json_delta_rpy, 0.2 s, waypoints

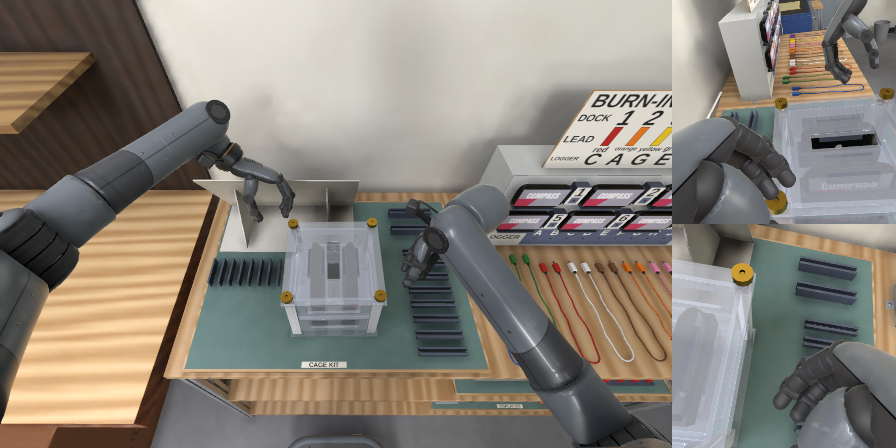R 445 -158 242, -42 41 -81, 79 -28 -55, 45, tips 17 16 123, 26 78 125, 6 78 124, -15 78 121. L 584 140 281, -45 -10 -89, -32 94 6, 41, tips 17 -18 123, 26 -76 125, 6 -76 125, -15 -76 121. Base. Head -1 52. Camera 126 -1 816, 62 -1 -78, -1 -100 0

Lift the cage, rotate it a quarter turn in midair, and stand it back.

{"right": {"position": {"x": 13.2, "y": -9.6, "z": -15.4}, "rotation": {"roll": 6.6, "pitch": 9.1, "yaw": -7.8}, "grip": 0.51, "thumb": {"thumb_x": 0.1, "thumb_y": -1.8, "thumb_z": 0.0}, "index": {"index_x": 0.0, "index_y": 1.9, "index_z": 0.0}, "middle": {"middle_x": 0.0, "middle_y": 1.9, "middle_z": 0.0}, "ring": {"ring_x": 0.0, "ring_y": 2.0, "ring_z": 0.0}}, "left": {"position": {"x": -6.6, "y": 14.9, "z": 6.2}, "rotation": {"roll": 1.1, "pitch": 9.5, "yaw": 11.1}, "grip": 0.46, "thumb": {"thumb_x": 0.0, "thumb_y": 1.8, "thumb_z": 0.0}, "index": {"index_x": -0.1, "index_y": -1.3, "index_z": 0.0}, "middle": {"middle_x": 0.0, "middle_y": -1.7, "middle_z": 0.0}, "ring": {"ring_x": 0.1, "ring_y": -0.8, "ring_z": 0.0}}}
